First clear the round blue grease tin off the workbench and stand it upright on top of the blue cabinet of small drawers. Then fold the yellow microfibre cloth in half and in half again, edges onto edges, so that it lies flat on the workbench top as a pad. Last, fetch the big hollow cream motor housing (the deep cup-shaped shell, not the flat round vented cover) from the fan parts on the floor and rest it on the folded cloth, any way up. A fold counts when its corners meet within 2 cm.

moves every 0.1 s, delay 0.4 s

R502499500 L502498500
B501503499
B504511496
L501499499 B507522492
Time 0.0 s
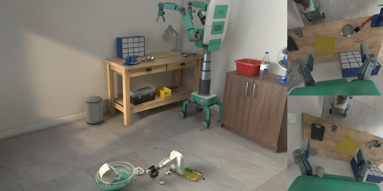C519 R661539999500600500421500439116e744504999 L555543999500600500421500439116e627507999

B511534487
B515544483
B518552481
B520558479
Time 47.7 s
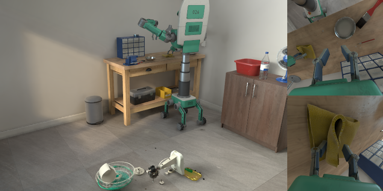C519 R594667999445582484422443474045e702590999 L534601999500600500410500456036e493541999

R506498501
R515494504
R521487506501499499500
R522478507501499498500
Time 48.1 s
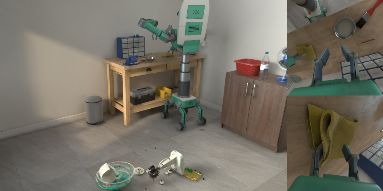C519 R594667999445582484422443474045e702590999 L534601999500600500410500456036e493541999

R516466504502499495500e511480499
R508455502503498491500e500473499
R507447503504497489500e494464497
R515445506505497487500e498462495
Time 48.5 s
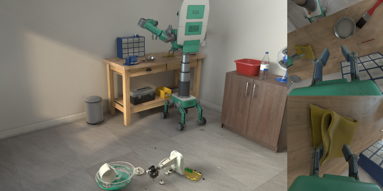C519 R599665999446582484422443473045e707588999 L534601999500600500410500456036e493541999

R526445511505497487500e507465493
R535448515505496487500e514469492
R541453518505496487500e517473491
R542453519505497487500e516475490
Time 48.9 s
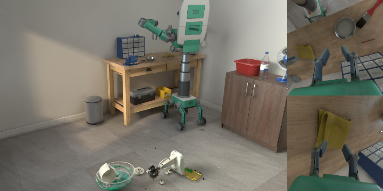C519 R604649999455588486417453469045e710577999 L535601999500600500410500455036e493541999

R541454519504497487500e514477490
R540455518504497487500e512478490
R538457517504497488500e510480490
R534462515504498489500e508483491
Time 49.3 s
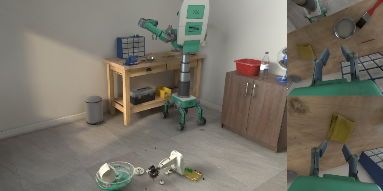C519 R617628999473596491412471462045e716563999 L534601999500600500410500456036e493541999

R528469512504498491500e505487493
R522476509503498493500
R514484506502499495500
hold
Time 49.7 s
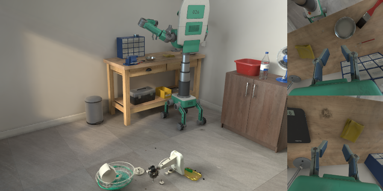C519 R633609999489599496410489457045e722554999 L535601999500600500410500456036e493541999

R502497500
R501499499
hold
hold
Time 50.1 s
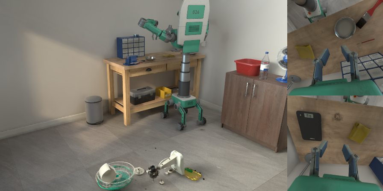C519 R642599999499600500411499455045e725549999 L535601999500600500410500456036e493541999

hold
R500499499
hold
R500499499
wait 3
B499503505
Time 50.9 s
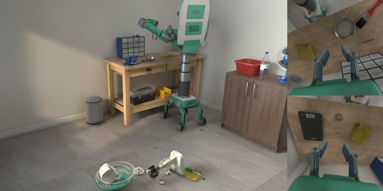C519 R642599999500600500411500455045e725549999 L535601999500600500410500456036e493541999

B497508514
B494515524
B492521533
B490526543
B488531552
B485535560
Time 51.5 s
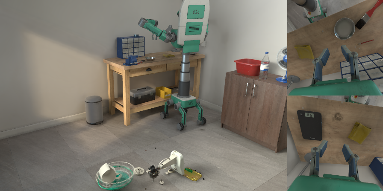C519 R640600999500600500411500453045e722549999 L534601999500600500411499454036e493541999

B483539566
B481541572
B480544577
B479546581
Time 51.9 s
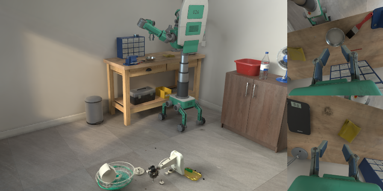C519 R616599999500600500418500443045e699548999 L521601999500600500417500444036e489542999

B479548583
R501498498 B478549584
B478548584
B479547582
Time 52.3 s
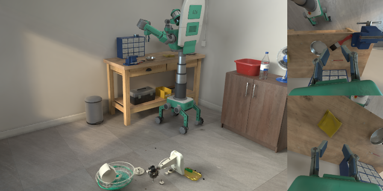C519 R578599999500600500431500427045e663549999 L506601999500600500431500428036e492542994

B480545579
B481544575
B482540570
B484537563
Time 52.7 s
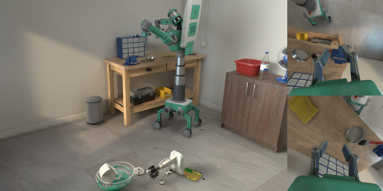C519 R541599999500600500451500413045e622549999 L499601999500600500450500413036e506542944

B486532556
B488528548
B491523539
B493517529
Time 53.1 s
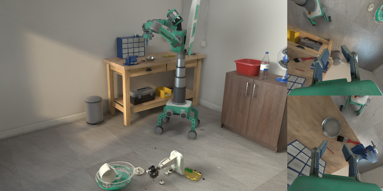C519 R516599999500600501471501404045e589549999 L504602984500600500470500404036e529541903

B496511519
B498505509
B501502503
B505500502
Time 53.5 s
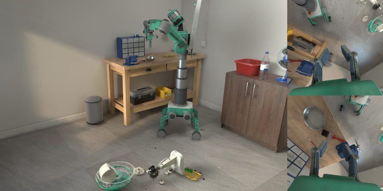C519 R505599999500600501485501401045e571549999 L513601955500600500485500401036e549541880

B509500504
B514501505
B517503507
B522503509
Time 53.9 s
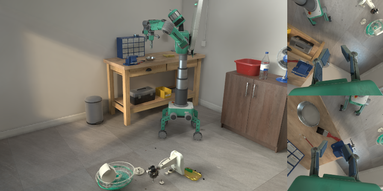C519 R503599999500600501489501401045e566549999 L516601949500600500488500401036e554541875

B525503512
B529503513
B533503515
B537504516
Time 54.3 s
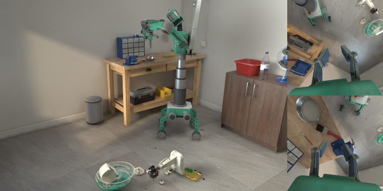C519 R497599999500600500490500400045e559549999 L511601948500600500490500401036e551541873

B541504518
B544505520
B547506522
B550506523
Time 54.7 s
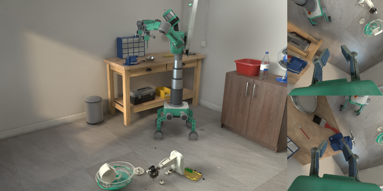C519 R482599999500600500494500400045e542549999 L502601944500600500493500400036e545541871

B554506524
B557507525
B559508527
B562508528
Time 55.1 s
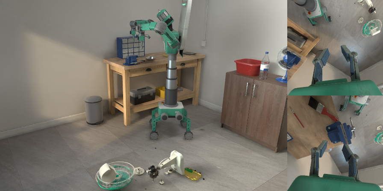C519 R460599999500600500500500400045e516549999 L487601938500600500499500400036e534541867

B565508529
B567508530
B569509532
B571509532
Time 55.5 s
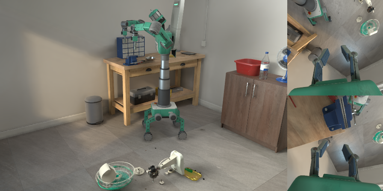C519 R432599999500600500507500400045e483549999 L469601928500600500507500400036e521541861

B572509533
B573509534
B575510534
B576510534
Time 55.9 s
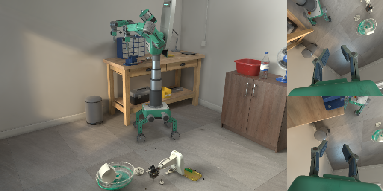C519 R400599999500600500516500401045e445549999 L449601915500600500515500401036e507541852

B577510535
B578510535
B578510535
B578511536
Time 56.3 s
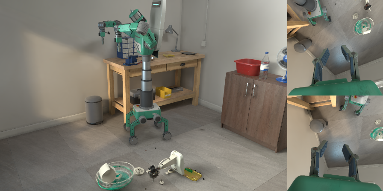C519 R366599999500600500526500403045e404549999 L428601898500600500525500403036e491541841

B578511536
B579510535
B578510535
B577510535
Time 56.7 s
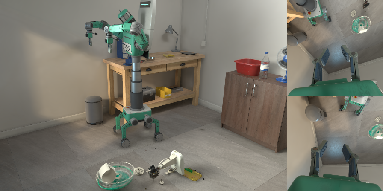C519 R333599994500600500535500406045e363549999 L407601878500600500535500406036e476541828

B576510535
B575509534
B573510533
B572509533
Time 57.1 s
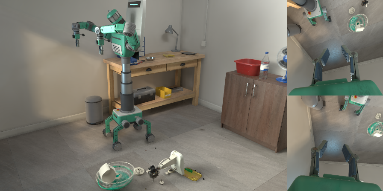C519 R303599963500600500545500411045e325549999 L388601856500600500544500410036e462541814

B570509532
B568509531
B566509530
B564508529
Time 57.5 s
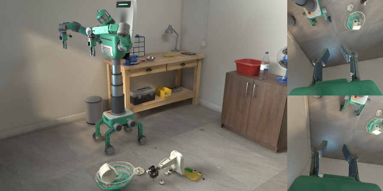C519 R277599932500600500554500416045e291549999 L373601833500600500553500415036e451541799

B562507528
B559507527
B556507525
B553506524
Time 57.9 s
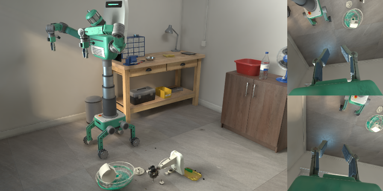C519 R256599900500600500561500421045e262549985 L361601811500600500561500420036e442541783

B550506522
B546506521
B543505520
B539504518
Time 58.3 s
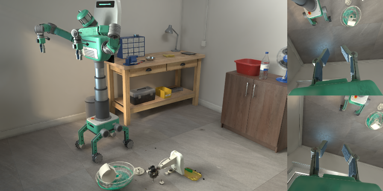C519 R241599871500600500567500426045e240549956 L352601790500600500567500426036e435541770

B536504516
B532504514
B529503513
B524502511
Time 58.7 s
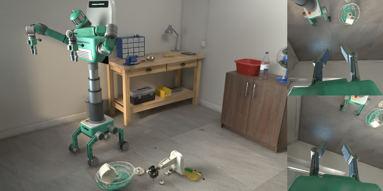C519 R230599848500600500572500430045e224549933 L346601774500600500571500430036e430541759

B520502510
B516502508
B512502505
B508501503
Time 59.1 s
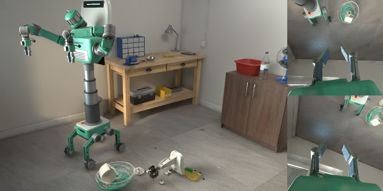C519 R224599831500600500575500433045e214549916 L343601762500600500574500433036e427541751

B504500502
hold
hold
hold
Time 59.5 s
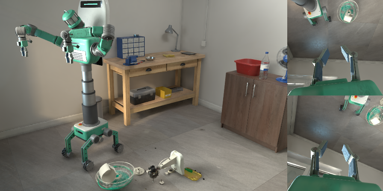C519 R221599822500600500576500435045e209549906 L341601756500600500576500435036e426541747

hold
hold
hold
hold
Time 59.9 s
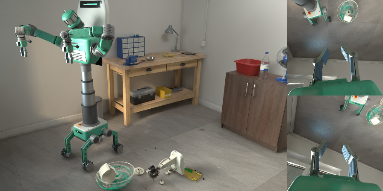C519 R220599821500600500576500435045e208549905 L341601755500600500576500435036e425541746

hold
R501502501e500504498 L501502501e498503499
R500506501e500508498 L501506501e498508499
R500511501e500514498 L501511501e498513499
R500515501e500518498 L500515501e498517500
R501520501e500522498 L500520501e498521499
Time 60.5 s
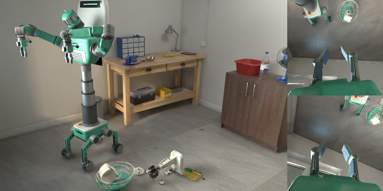C519 R220599821500600500576500435045e208549905 L341601755500600500576500435036e425541746

R501524501e500523498 L500523501e498523499
R501527501e499524498 L501527501e498524498
R501524501e499523498 L501524501e498522499
R500520501e500522498 L501521502e498521499
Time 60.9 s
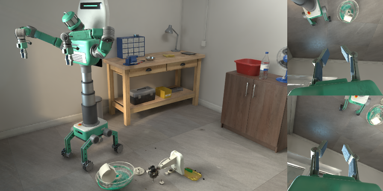C519 R220604821500600500576500435045e208554905 L341606755500600500576500435036e425546746

R500519502e500521498 L500519502e498521499
R501519502e500521498 L500518501e498521499
R501519501e500522498 L500519500e498521499
R501519501e500522498 L501519501e498521500
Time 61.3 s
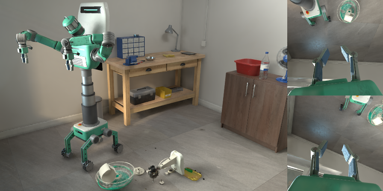C519 R220615821500600500576500435045e207563905 L341617755500600500576500435036e425556746

R500520501e500522498 L501520502e498522500
R500521501e500523498 L501521501e498522499
R500520501e500522498 L500520501e498522499
R501519501e500522498 L500519501e498521499
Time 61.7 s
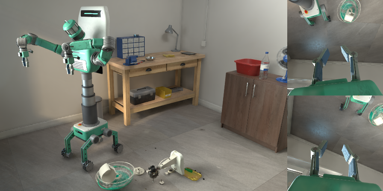C519 R220624821500600500576500435045e207572905 L341626755500600500576500435036e425565746

R501519501e500522498 L501519501e498521499
R501519501e500521498 L501519501e498521500
R500520501e500522498 L501520501e498522500
R500520501e500522498 L500520501e498522500
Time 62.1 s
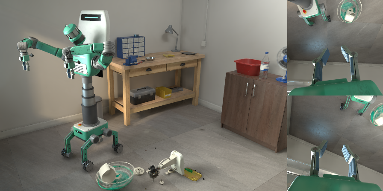C519 R220633821500600500576500435045e207581905 L341635755500600500576500435036e425574746

R500521501e500523498 L500521501e498522499
R501520501e500523498 L500520501e498522499
R501520501e500523498 L501520501e498522499
R501520501e500522498 L501520501e499522499
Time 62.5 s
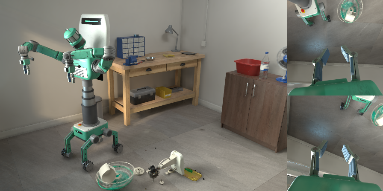C519 R220642821500600500576500435045e208590905 L341644755500600500576500435036e425583746

R500520501e500522498 L501520501e498521499
R500520501e500521498 L500519501e498521499
R500519501e500521498 L500518501e498520500
R501516501e501520498 L500516501e498520500
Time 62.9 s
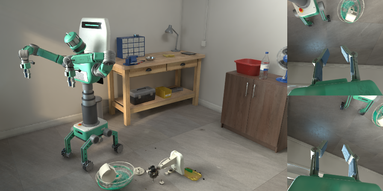C519 R220651821500600500576500435045e208600905 L341653755500600500576500435036e425592746

R501511501e501518498 L501512501e499518501
R501506501e501512498 L501507501e499512500
R501502501
hold
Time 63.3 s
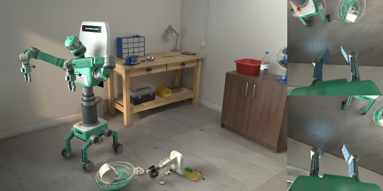C519 R220660821500600500576500435045e207608905 L341662755500600500576500435036e425601746

hold
R500500501
hold
L501502501
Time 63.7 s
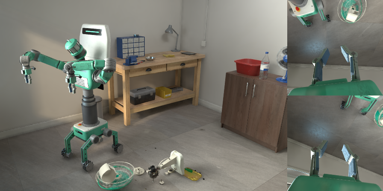C519 R220663821500600500576500435045e208613905 L341666756500600500576500435036e425606746

L503513499500498500500
L505526496500495500500
L508541493499492501500e503519491
L510552491499490501500
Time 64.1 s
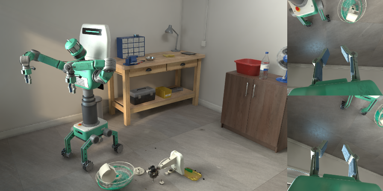C519 R220664821500600500576500435045e208613905 L341666755500600500576500435036e425606746

L512560490499488501500
L513562490499488501500e503526489
L515562490498488501500e504528489
L518562490498487501500e504529491
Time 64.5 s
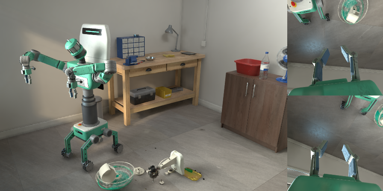C519 R220664821500600500576500435045e208613905 L343679753500600499581500442036e426610744

L521561490498487501500e506528493
L524561490499487501500e509530494
L527559490499488501500e511530496
L530558491499488501500e513530498
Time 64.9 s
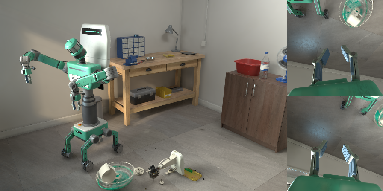C519 R220664821500600500576500435045e208613905 L349706748499600498590500457036e428621740

L533556491498489501500e517530501
L536554491498490501500e516527503
L539553492499490501500e517526505
L541550492499490501500
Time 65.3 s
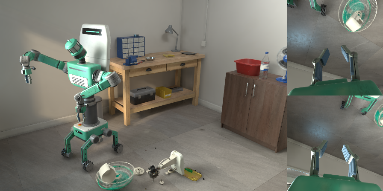C519 R220664821500600500576500435045e208613905 L359732744499600497597501474036e432633737

L544548493499490501500
L546546493498491501500
L548545494498491501500
L549544494499491500500
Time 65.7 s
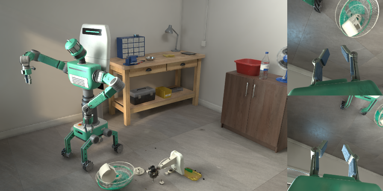C519 R220664821500600500576500435045e208613905 L374756740498600495599502489036e439645739

L550543494499491500500
L549543493499491501500
L548544494499491501500
L545546493499491500500
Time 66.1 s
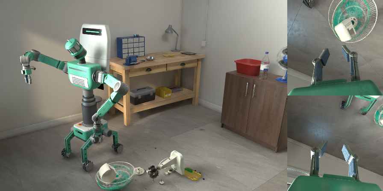C519 R220664821500600500576500435045e208613905 L394776736497600493600503503036e447654742

L539550493499491500500
L532553493498491501500
L522553495498491501500
L513548496499491500500
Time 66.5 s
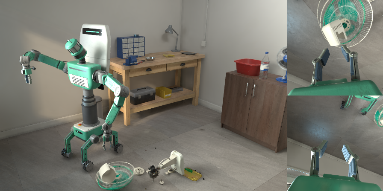C519 R220664821500600500576500435045e208613905 L414796733498600493599504516036e447661743

L504538497499493500500
L501526498499496500500
L500513500499498500500
hold
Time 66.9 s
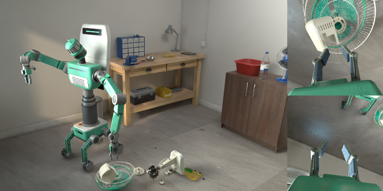C519 R220664821500600500576500435045e208613905 L426818730498600491596505529036e441678744

hold
hold
hold
hold
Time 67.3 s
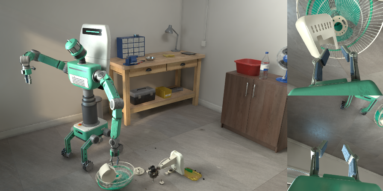C519 R220664821500600500576500436045e208613905 L427829729498600490594505534036e436691746

L500498500
L500498499
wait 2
L500498501
hold
L501503500501500500500
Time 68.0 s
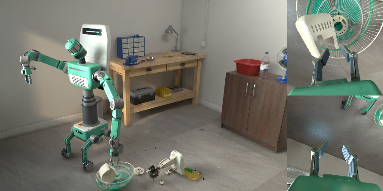C519 R220664821500600500576500435045e208613905 L427829729498599490594505534036e436691746

L502512498502500500500
L502518497502501501500
L502520496
L501520497
L499520498
